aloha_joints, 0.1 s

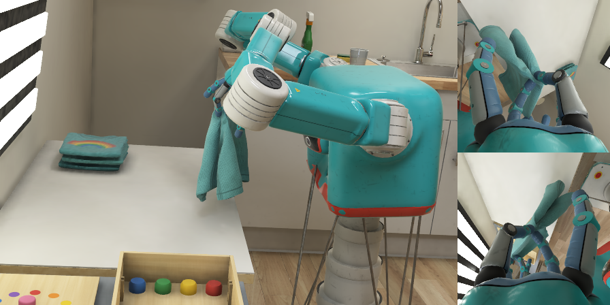R joints 106 46 -54 132 91 -94 -33, 338 -53 1008, 42 21 -88, -77 60 -22, 0, tips 0 -7 121, 75 0 122, 0 4 118, -85 0 118. L joints 96 51 -48 129 -91 98 134, 380 92 1008, 41 -20 -89, 77 59 22, 0, tips 0 10 121, 75 0 122, 0 -3 117, -76 0 122. Torso joints 311. Base. Camera 447 1573 1343, -6 -96 -28, -100 4 8
[1.676, 0.882, -0.832, 2.257, -1.582, 1.709, 2.339, 0.00, 0.000, 0.010, 0.121, 0.075, 0.000, 0.122, 0.000, -0.003, 0.117, -0.076, 0.000, 0.122, 1.848, 0.796, -0.947, 2.310, 1.597, -1.638, -0.575, 0.00, 0.000, -0.007, 0.121, 0.075, 0.000, 0.122, 0.000, 0.004, 0.118, -0.085, 0.000, 0.118, 0.311, 0.000, 0.000, 0.000]

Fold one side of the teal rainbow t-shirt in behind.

[1.650, 0.922, -0.799, 2.326, -1.532, 1.704, 2.481, 0.00, 0.000, -0.014, 0.102, 0.075, 0.000, 0.122, 0.000, 0.023, 0.093, -0.076, 0.000, 0.121, 1.836, 0.770, -0.954, 2.306, 1.580, -1.618, -0.670, 0.00, 0.000, 0.015, 0.102, 0.076, 0.000, 0.122, 0.000, -0.022, 0.093, -0.085, 0.000, 0.117, 0.311, 0.000, 0.000, 0.000]
